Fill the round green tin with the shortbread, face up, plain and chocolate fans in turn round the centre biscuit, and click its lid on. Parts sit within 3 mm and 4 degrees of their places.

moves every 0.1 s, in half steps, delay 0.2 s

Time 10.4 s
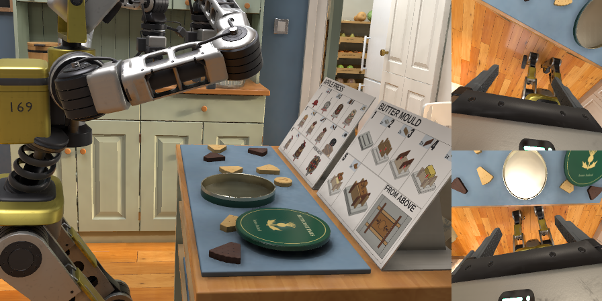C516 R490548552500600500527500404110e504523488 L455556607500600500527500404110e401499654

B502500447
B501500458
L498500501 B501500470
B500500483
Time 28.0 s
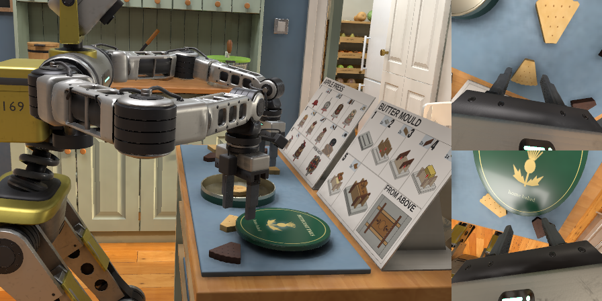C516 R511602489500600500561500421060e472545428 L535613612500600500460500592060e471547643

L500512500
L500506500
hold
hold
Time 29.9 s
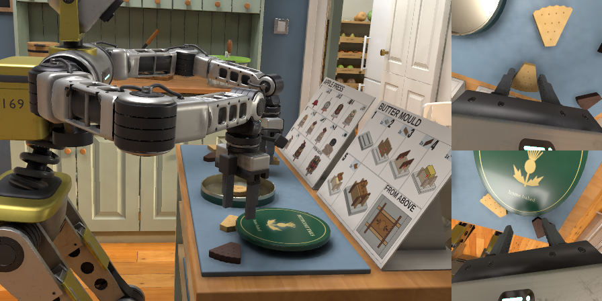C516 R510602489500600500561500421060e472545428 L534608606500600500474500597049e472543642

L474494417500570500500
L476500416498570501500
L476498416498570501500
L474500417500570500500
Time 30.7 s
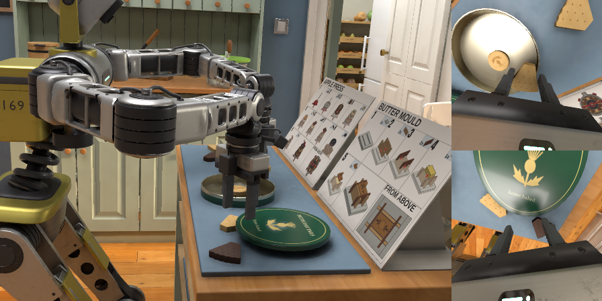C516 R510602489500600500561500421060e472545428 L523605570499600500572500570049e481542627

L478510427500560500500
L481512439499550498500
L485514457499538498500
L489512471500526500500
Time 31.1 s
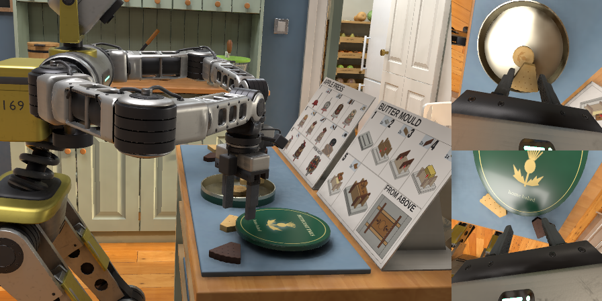C516 R511602489500600500561500421060e472545428 L517606553500600501595500530049e485543616

L495508484500514500500
L499504491500506500500
L500502496
hold
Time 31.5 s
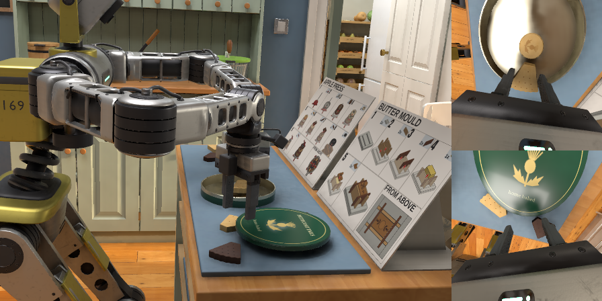C516 R511602489500600500561500421060e472545428 L516608548500600500599500513049e486544613

hold
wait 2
L498504501
L497508502
L497518502
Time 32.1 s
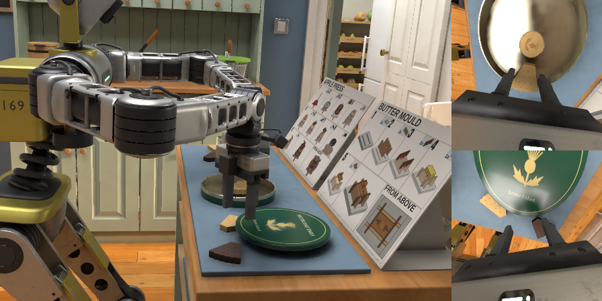C516 R510602489500600500561500421060e472545428 L515609547500600500599500513049e486545613

L498524501
L500528500
L500524500
L500518500
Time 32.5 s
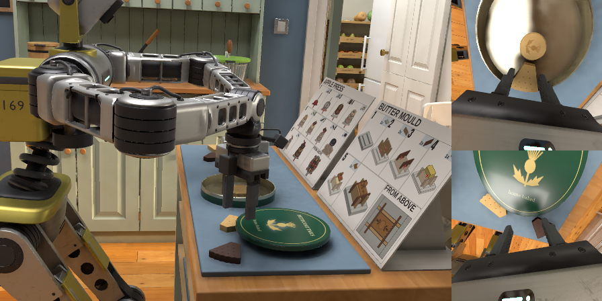C516 R510602489500600500561500421060e472545428 L515613548500600500599500513049e486547613

L500510500
L500504500
hold
hold
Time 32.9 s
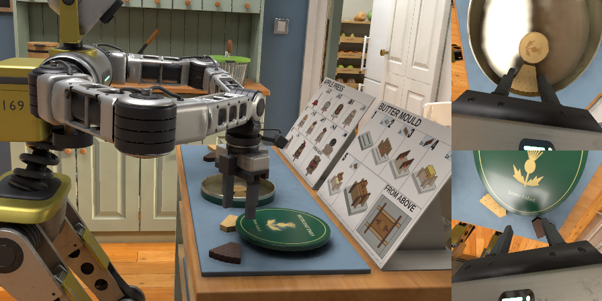C516 R510602489500600500561500421060e472545428 L515616548500600500599500513049e486548613

L500500500500500500514
L500500500500500500511
hold
hold
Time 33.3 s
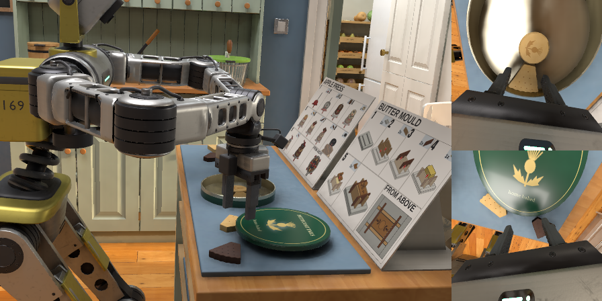C516 R510602489500600500561500421060e472545428 L515616548500600500599500513060e486548613

L500492500
L501478502
L499466510
L497464525500502500500
L493466549
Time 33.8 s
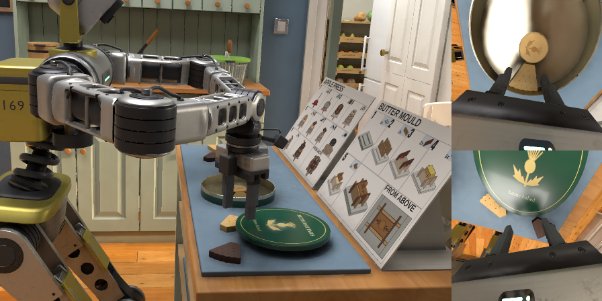C516 R510602489500600500561500421060e472545428 L515613548500600500599500513060e486546614

L490472575498502501500e476476564
L487480596
L486488610501504502500
L485496616
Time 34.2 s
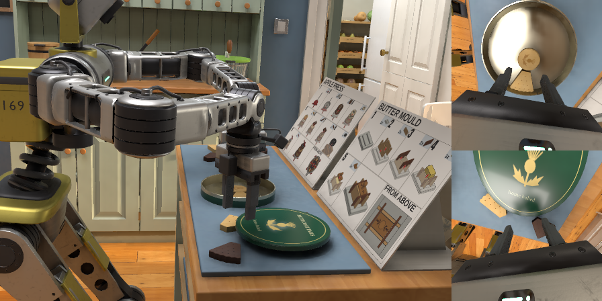C516 R510602489500600500561500421060e472546428 L513607560500600500599500511060e481542628

L484502618501504502500
L485502620500504500500
L485500620
L484500618500502500500
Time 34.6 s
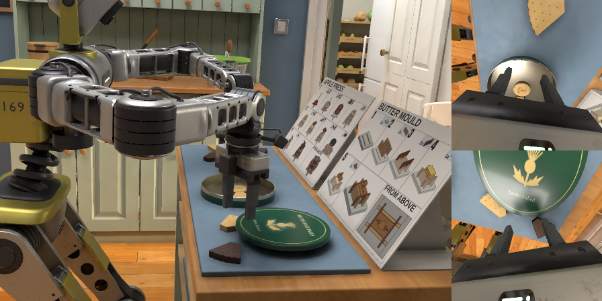C516 R511602489500600500561500421060e472545428 L510606585500600500600500509060e468542646

L485500616501504502500e428496555
L485502616
L486500617502502499500
L484502618502504499500
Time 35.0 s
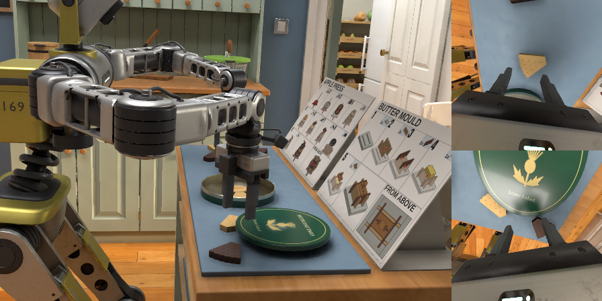C516 R510602489500600500561500421060e472545428 L507606610499600500600501506060e451542659

L483502617
R499502510500498500500 L483502617501504502500
R497506530500494500500 L486502617
R495514555499488498500 L486506610500502500500
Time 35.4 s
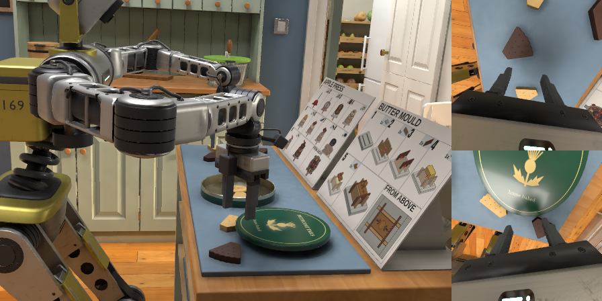C516 R510602489500600500561500421060e472545428 L503606635500600500600500504060e437544666

R492524581499484498500 L487512596500502500500
R489530585500482500500 L490514575
R493530568500486500500 L495514553502502499500
R495522545500490500500 L496510531
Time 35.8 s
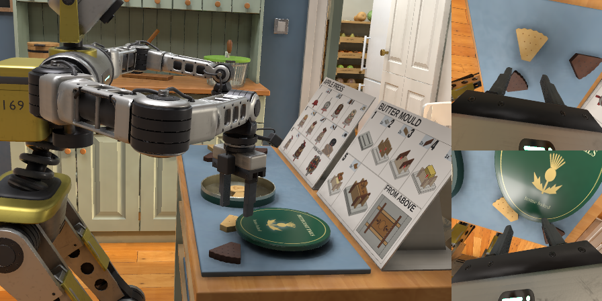C516 R509605500501600500567500426060e479547434 L500607655500600500600500502060e430544667

R497512525 L496506517
R497504511 L498504508
hold
R500500500
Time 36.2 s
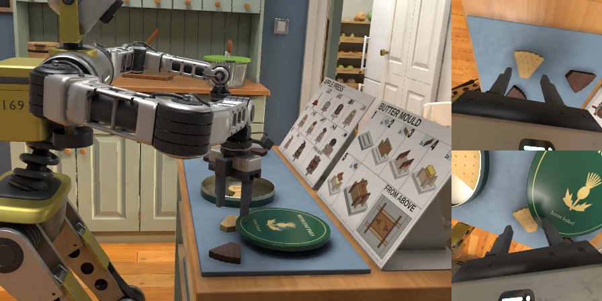C516 R508610510500600500573500431060e485549443 L499610663500600500600500501060e428545668

hold
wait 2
R500500500500498500460
R500500500500498500460
R500500500500500500462
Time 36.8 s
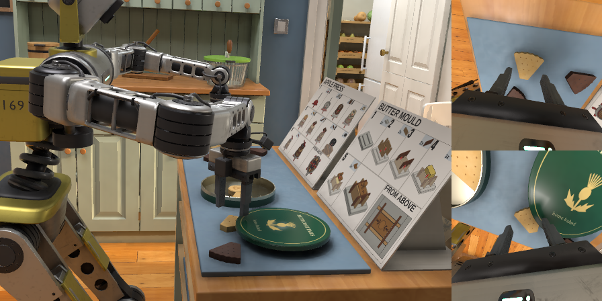C516 R508610511500600500573500431059e485549443 L499610663500600500600500501060e428545668

hold
hold
hold
R499500498
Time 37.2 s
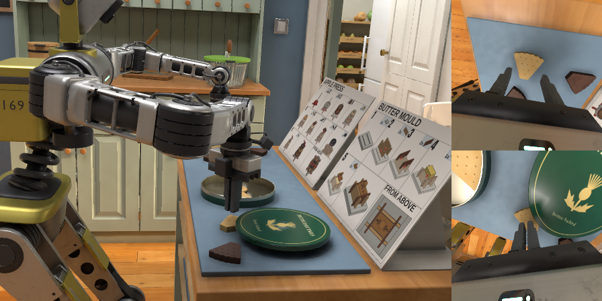C516 R508610511500600500573500432005e485549443 L499610663500600500600500501060e428545668

R496504493
R496510490
R499520494
R499524498
R500522500
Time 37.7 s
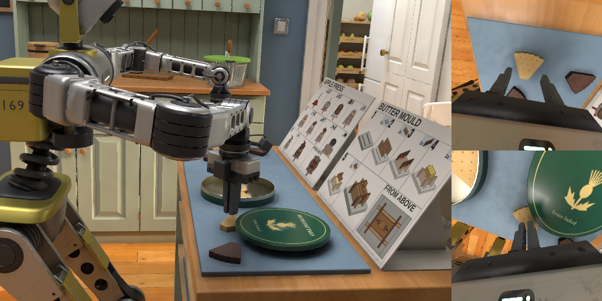C516 R507612509500600500573500432005e484550442 L499610663500600500600500501060e428545668

R500516500
R500510500
R498504501
R494502501
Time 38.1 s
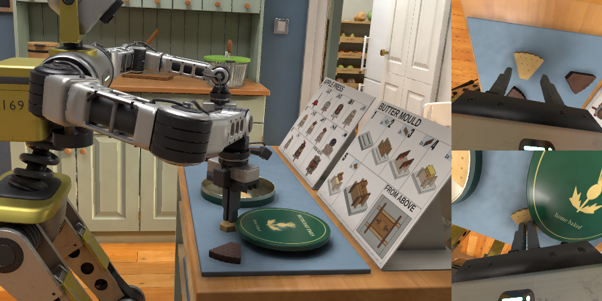C516 R507615509500600500573500432005e484552442 L499610663500600500600500501060e428545668

R484502505
R476502508
R472502508
R470502509
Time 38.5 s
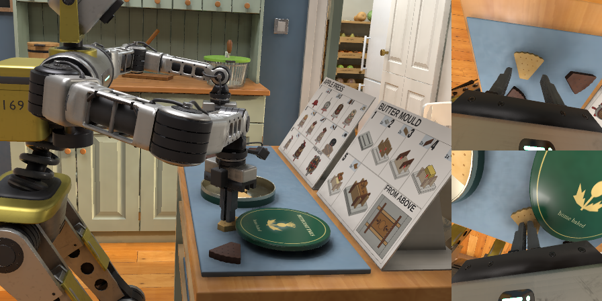C516 R505615510501600500573500432005e484552442 L499610663500600500600500501060e428545668

R475502509
R481502507
R490502504
R496502500
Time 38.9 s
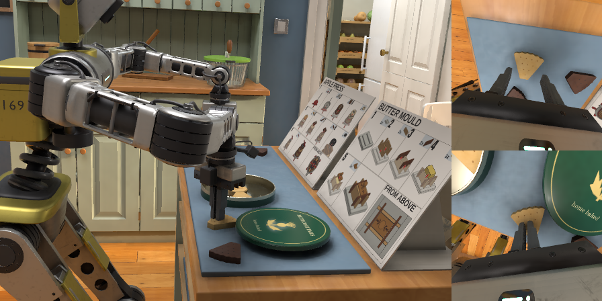C516 R500615512501600500573500432005e484552442 L499610663500600500600500501060e428545668

R498498501
R498490501
R500488500
R500492500
